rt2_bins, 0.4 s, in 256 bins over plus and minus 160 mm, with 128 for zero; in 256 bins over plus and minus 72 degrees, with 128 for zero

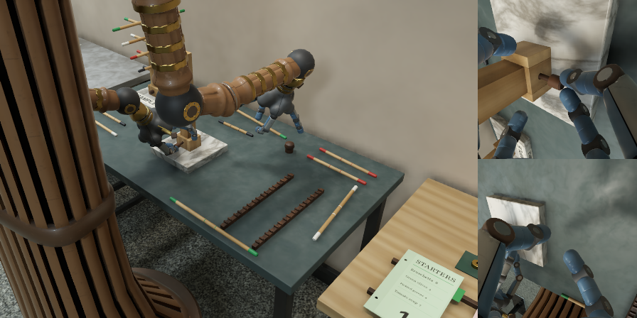R 548 -232 930, 8 49 -87, -80 -48 -35, 30, tips 0 -25 179, 146 0 158, 0 25 179, -144 0 160. L 413 29 828, 58 -9 -81, -68 -60 -42, 73, tips 0 18 179, 74 0 179, 0 -75 179, -18 0 179. Camera -573 -857 1657, 70 44 -56, 53 -84 1

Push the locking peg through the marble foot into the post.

0 128 128 128 128 128 128 216 128 128 128 128 128 128 128 128 128 128 128 128 132 127 128 128 128 128 159 128 128 128 128 128 128 128 128 128 128 128 128
